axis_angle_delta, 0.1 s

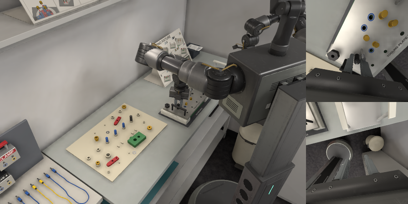R 427 -252 201, 0 0 -100, 50 -87 0, 44. L 431 200 71, 0 0 -100, -64 -77 0, 20. Base. Camera -552 832 1043, 70 -33 -63, -43 -90 0

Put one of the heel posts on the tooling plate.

right position: 0.0 0.0 0.0
left position: 0.0 0.0 0.0; rotation: 0.93 0.29 -0.21 0.1; gripper: 3.0
base: 0.0 0.0 0.0
